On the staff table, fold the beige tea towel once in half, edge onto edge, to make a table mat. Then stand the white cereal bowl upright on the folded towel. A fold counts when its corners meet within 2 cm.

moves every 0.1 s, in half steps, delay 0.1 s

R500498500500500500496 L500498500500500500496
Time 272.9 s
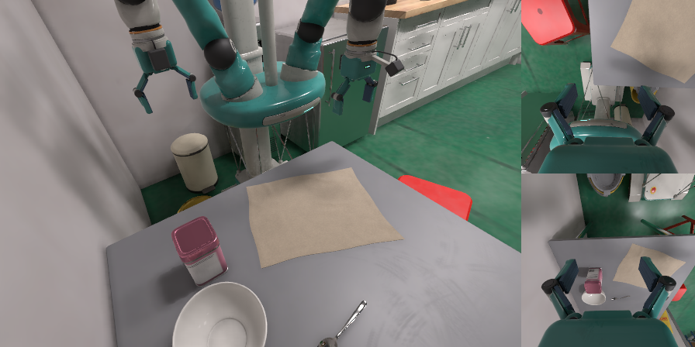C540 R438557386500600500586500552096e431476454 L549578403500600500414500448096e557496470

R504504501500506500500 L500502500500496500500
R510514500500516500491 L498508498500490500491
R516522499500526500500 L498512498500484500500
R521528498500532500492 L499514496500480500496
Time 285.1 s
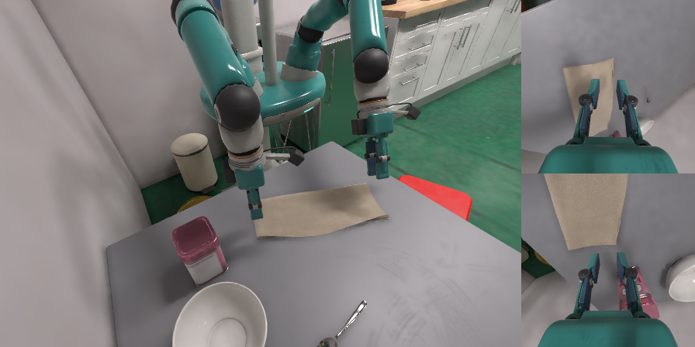C540 R483600341500600500514500401029e459515404 L555599361507588452512452413029e556518455

hold
hold
hold
R502492490492508499503 L502490525506500501500
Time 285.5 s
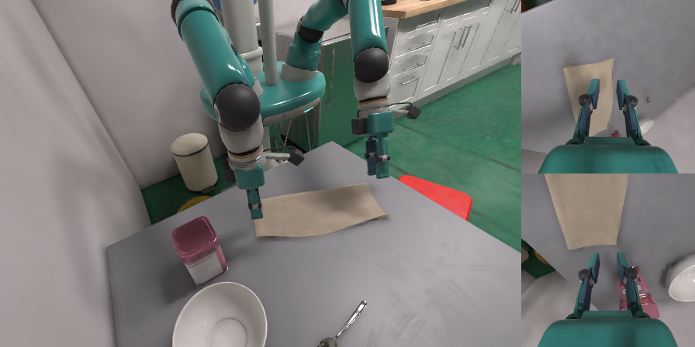C540 R483600341500600500514500401029e459515404 L555599361507588452512452413029e556518455

R504484476487516496504 L504480547512500502500
R506478469483522493500 L505472564514500502500
R505478462481526493506 L506472570516500501500
R505480460481526493500 L507472576518500501500
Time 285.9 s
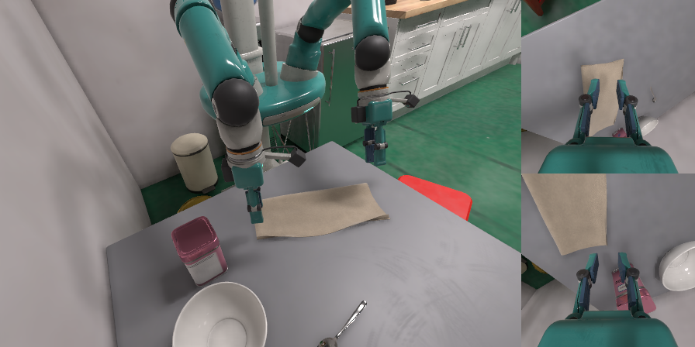C540 R484597336503600491501491400035e459514404 L556595371506591459513459410029e558511459

R505480458479526492500 L506472578520500504500
R505482458479528494500 L506474580520500504500
R504488458479528494504 L506476578520500504500
R498494455479528492500 L506478578520500502500
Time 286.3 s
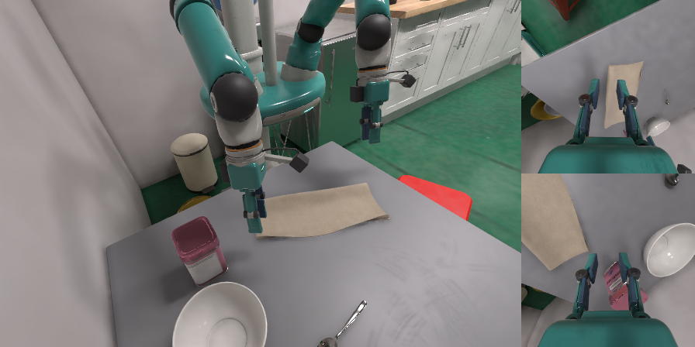C540 R485594325504596474478475406040e459514404 L557589390504596473513473405029e562499469

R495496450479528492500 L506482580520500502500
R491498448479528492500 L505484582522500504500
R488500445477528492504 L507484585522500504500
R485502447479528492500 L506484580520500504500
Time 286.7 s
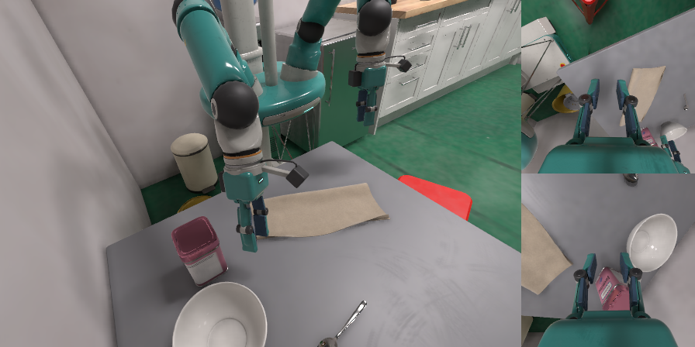C540 R484594314503591459458464417044e459518402 L559586407502599487514487402029e564492477

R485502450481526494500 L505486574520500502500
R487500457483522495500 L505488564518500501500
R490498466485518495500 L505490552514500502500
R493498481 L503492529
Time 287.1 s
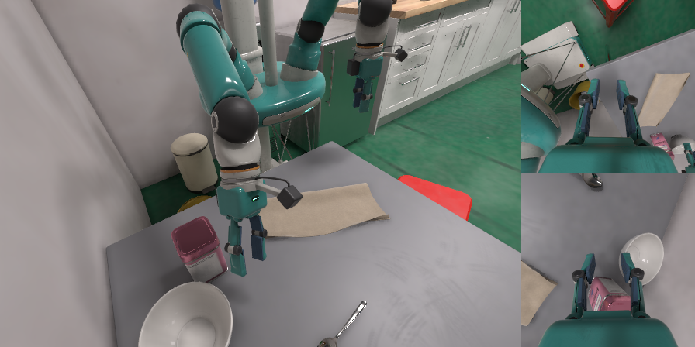C540 R481595304499585448443456430044e461523400 L560584420500600499514499401029e566488483

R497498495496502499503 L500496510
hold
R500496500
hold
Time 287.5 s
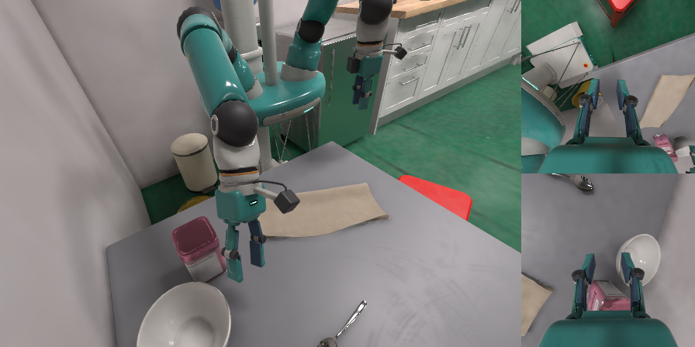C540 R481595304499584446442456432047e460523400 L560583422500600500514500401029e566488483

hold
hold
R478504498504504513500
R456512494508508524500
R448518493510508526500
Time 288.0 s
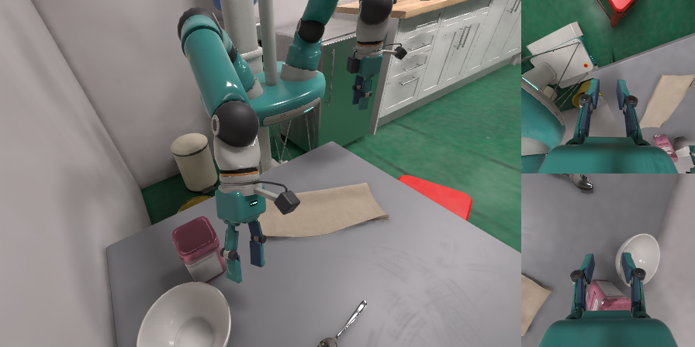C540 R478596303492585448444453432046e462527399 L560583422500600500514500401029e566488483

R453518491508506522500
R465522490504504513500
R478526488
R486528485
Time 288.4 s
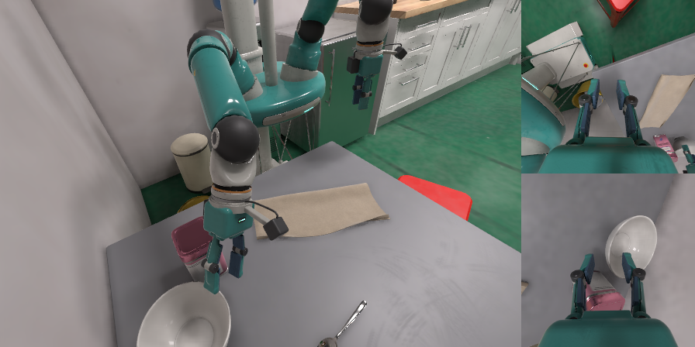C540 R469601301480586453447450432047e464537396 L560583422500600500514500401029e566488483

R492528486
R494526487
R496520489
R497510495
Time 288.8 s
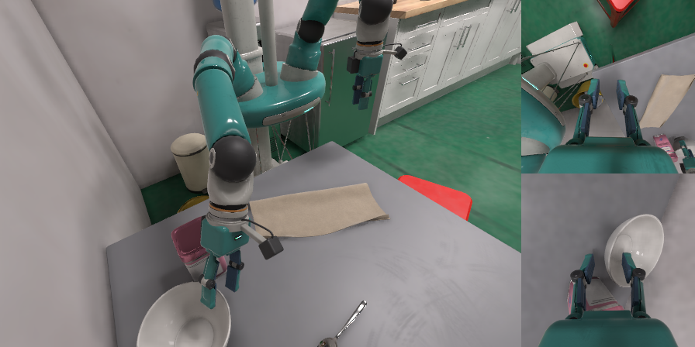C540 R468607298480586453447450432047e466548395 L560583422500600500514500401029e566488483

hold
hold
R500496500500500500460
R500496500500500500460
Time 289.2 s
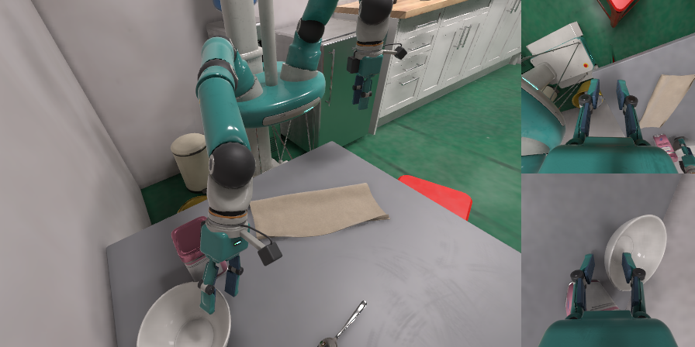C540 R467608297480586452447450432047e466548395 L560583422500600500514500401029e566488483

R502498502500500500460
hold
hold
R498498500500500500460
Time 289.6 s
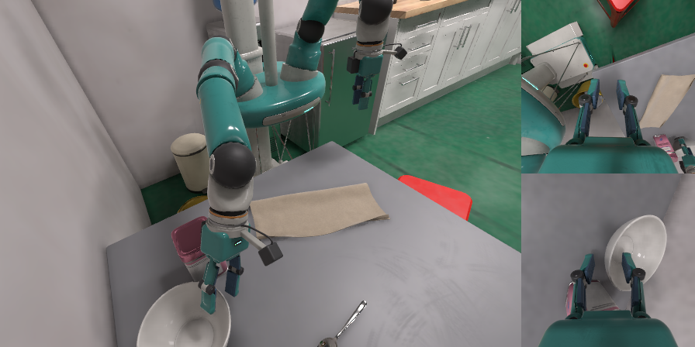C540 R468608298480586453447450432039e466549395 L560583422500600500514500401029e566488483

R498498500500500500466
hold
R500494500
hold
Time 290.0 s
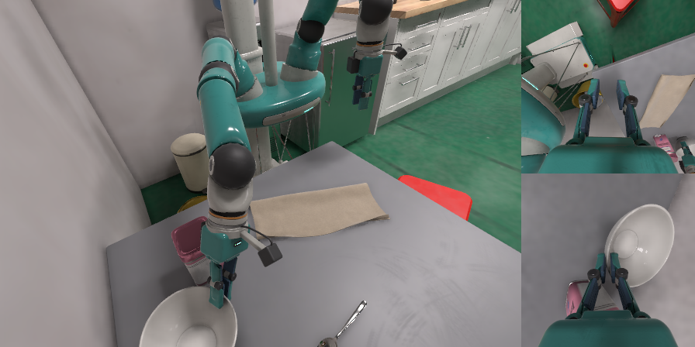C540 R468609298480586453447450431005e466550395 L560583421500600500514500401029e566488483

hold
hold
hold
hold
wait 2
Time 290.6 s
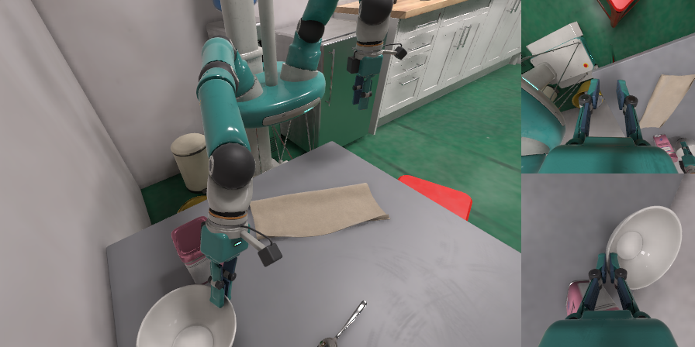C540 R468608298480586453447450431004e466549395 L560583421500600500514500401029e566488483

R500490498
hold
hold
hold
R506478503498498502500
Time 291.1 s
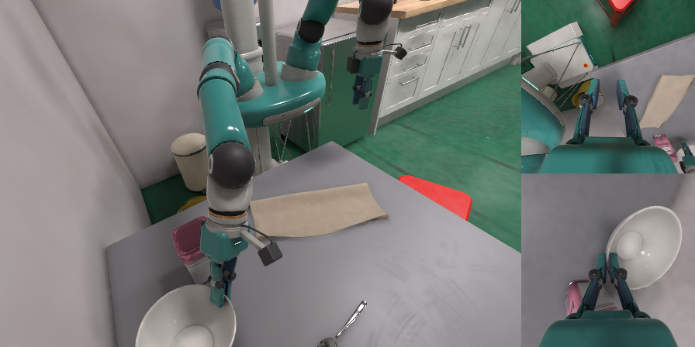C540 R468608297480586453447450431004e466550395 L560583421500600500514500401029e566488483

R513462508
R518448513500498500500
R521450520500496500500
R530452528500490498500
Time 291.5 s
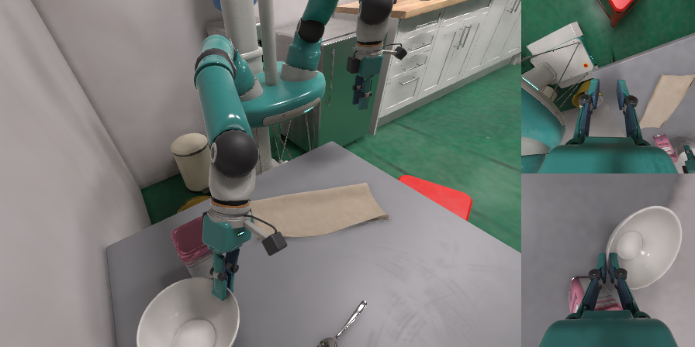C540 R470601299481586453448451430004e465538396 L560583422500600500514500401029e566488483

R540456538502484498500
R546464547505478497500
R550472550507474497500
R544484551507474497500
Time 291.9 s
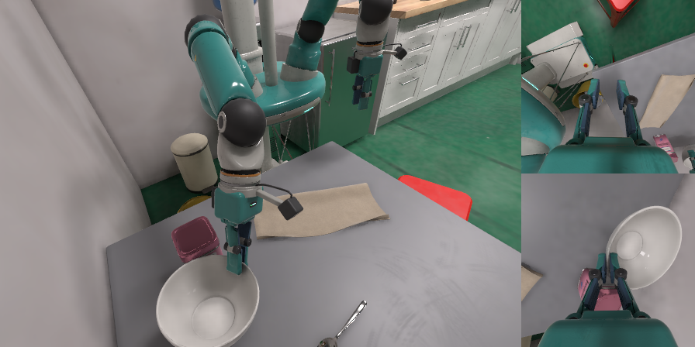C540 R479594308489588453457454423004e463521401 L560583422500600500514500401029e566488483

R540492550507476497500
R534496549507476497500
R530496546506474499500
R528494548506472499500
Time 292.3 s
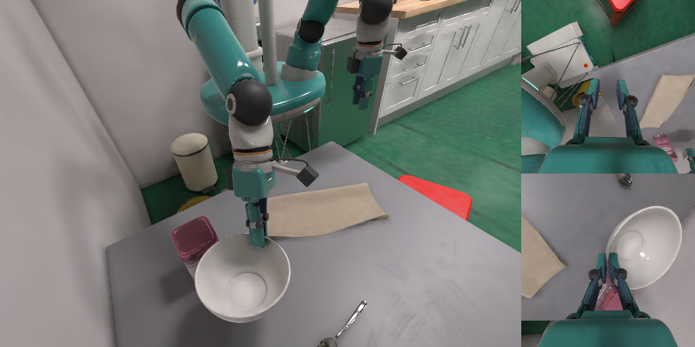C540 R488593318499590457471459413004e461513405 L560583421500600500514500401029e566488483

R528496550506472499500
R527496554504472499500
R529498556504472499500
R527498562504470501500
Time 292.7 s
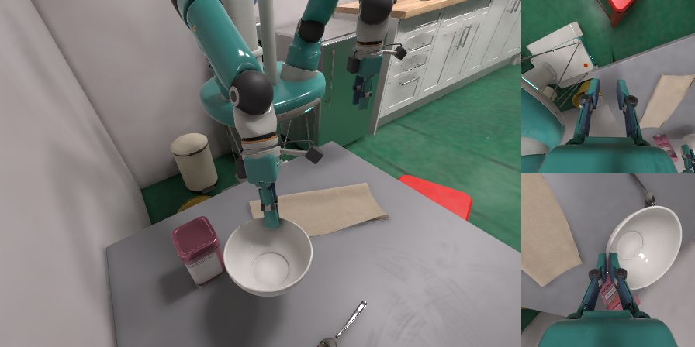C540 R494593329509592462490463407004e459506409 L560583421500600500514500401029e566488483

R528502570502468500500
R531506579502464500500
R529510587502462500500
R526512590502464500500
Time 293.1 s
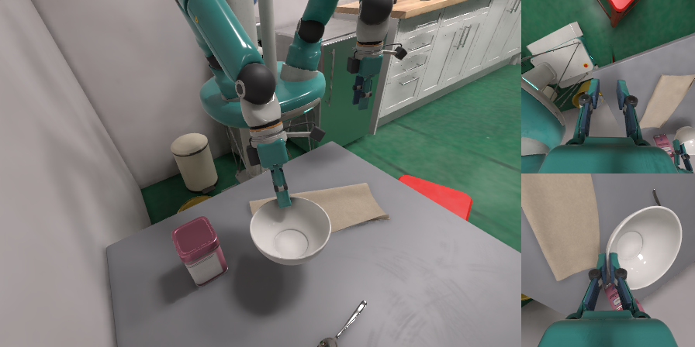C540 R500595344517593468514466407004e457500414 L560583422500600500514500401029e566488483

R526514590502464500500
R525514586502466500500
R522514579500468500500
R519510566500472500500
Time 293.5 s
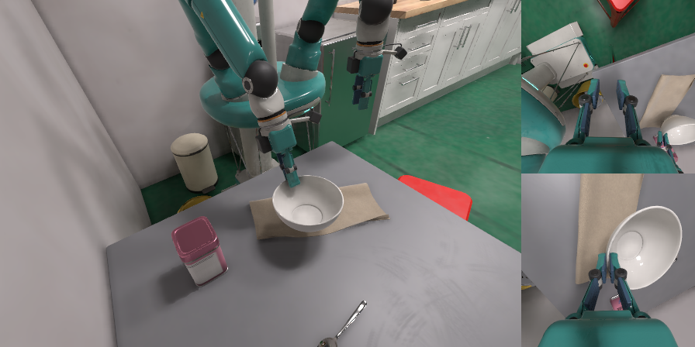C540 R506599363524594475538467413004e457495418 L560583422500600500514500401029e566488483

R513506553500480500500
R507502530500490500500
R502498511500496500500
hold
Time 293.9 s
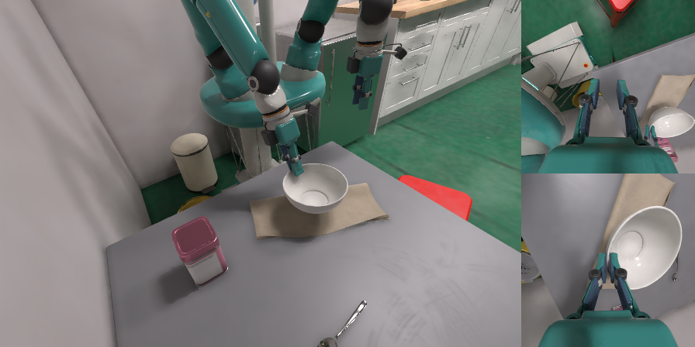C540 R508601372527594479549468419004e457494419 L560583422500600500514500401029e566488483

R500496500498500498500
hold
hold
hold
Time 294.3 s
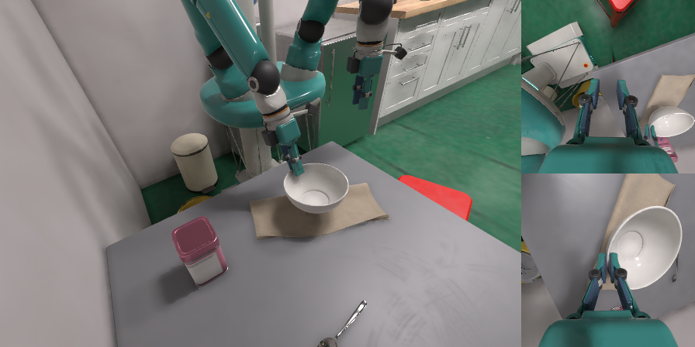C540 R508601372527594479549468419004e457494419 L560583422500600500514500401029e566488483

hold
hold
R498496502
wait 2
R500496500
hold
R501504496
R500518488
R501524486
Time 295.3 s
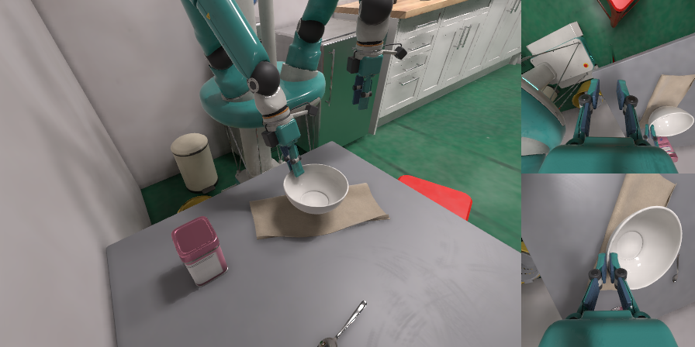C540 R509603371527594479549468419004e458496417 L560583422500600500514500401029e566488483

R499516492
R500508500
R500502502
R498500500
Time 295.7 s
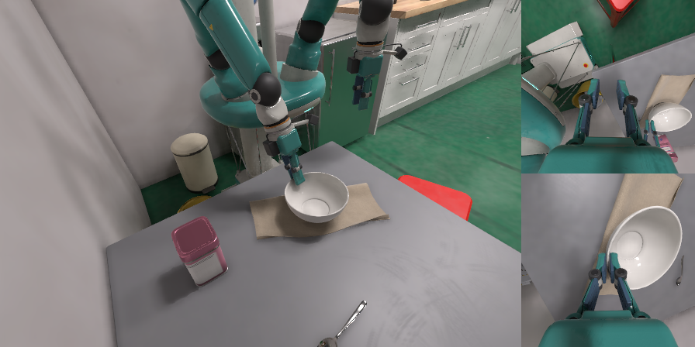C540 R509607370527594479549468419004e459498415 L560583422500600500514500401029e566488483

R498500500
hold
R500498502
hold
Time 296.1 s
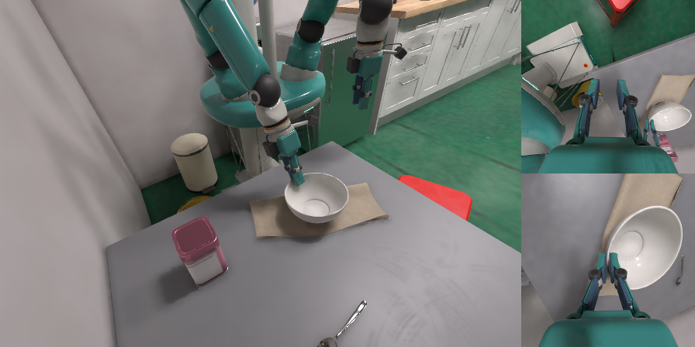C540 R509607369527594479549467419004e459498415 L560583422500600500514500401029e566488483

R500500500500500500534
hold
hold
hold
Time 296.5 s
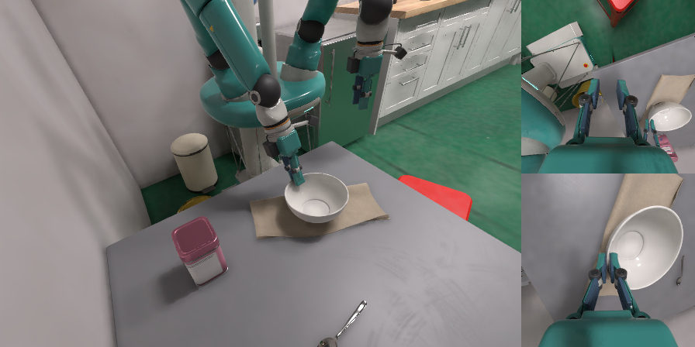C540 R509607369527594479549467419008e459498415 L560583422500600500514500401029e566488483

hold
R500496502
hold
hold
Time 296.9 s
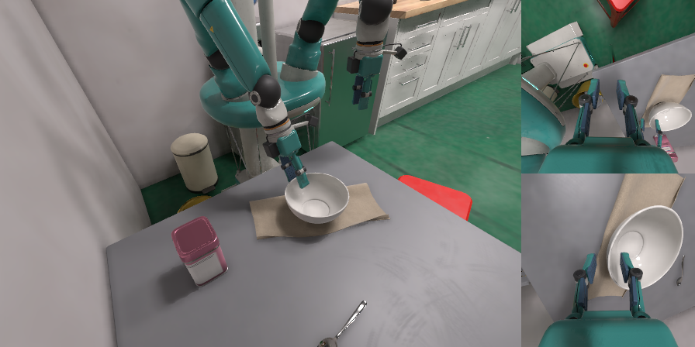C540 R509608369527594479549467419040e459498415 L560583422500600500514500401029e566488483

R497488504
R491472504
R486454510
R485444514
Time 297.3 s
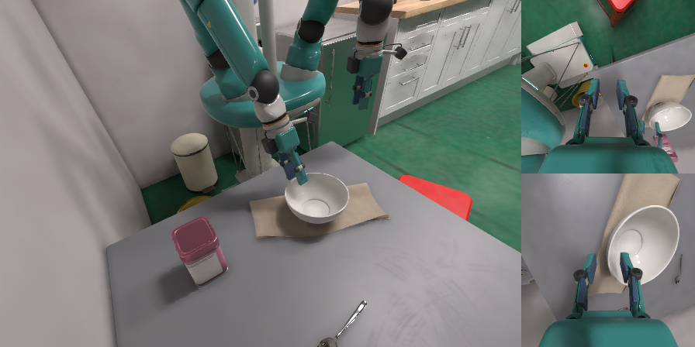C540 R508604370527594479549467419040e458497416 L560583422500600500514500401029e566488483

R480434523500500500514
R471420539
R466412551502500500527
R466414555
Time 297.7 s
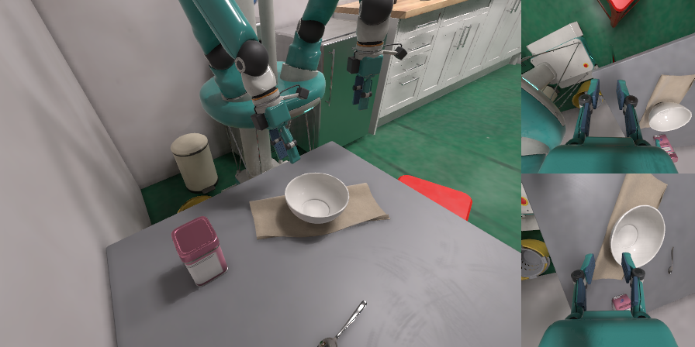C540 R503589376527594478549467419050e452487426 L560584421500600500514500401029e566488483

R474438542
R486470520
R497492506
hold
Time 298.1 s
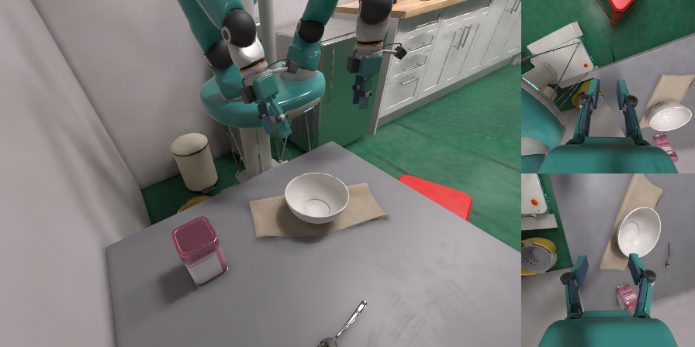C540 R498579383527594479549468419067e445480438 L560583422500600500514500401029e566488483

hold
hold
hold
hold
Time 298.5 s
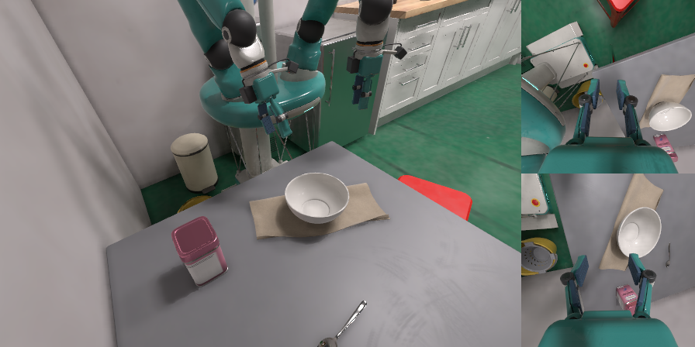C540 R498579383527594479549468419067e445480438 L560583422500600500514500401029e566488483

hold
hold
hold
hold
